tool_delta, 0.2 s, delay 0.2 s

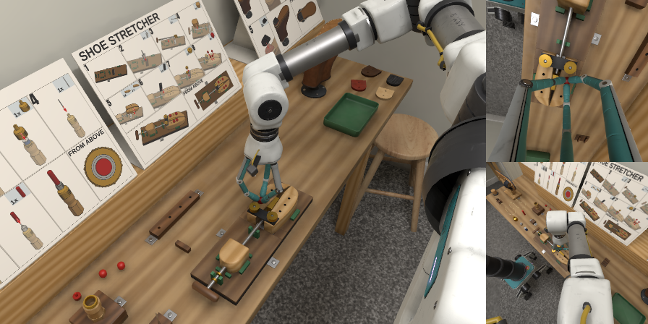R 43 764 673, 0 100 1, -66 -1 75, 7, tips 0 -10 199, 9 5 199, -9 4 199. Base. Camera 835, 0 69 72, 100 0 0

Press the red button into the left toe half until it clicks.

R500500481500500500524t500489500i510506501m490507500 B500500500
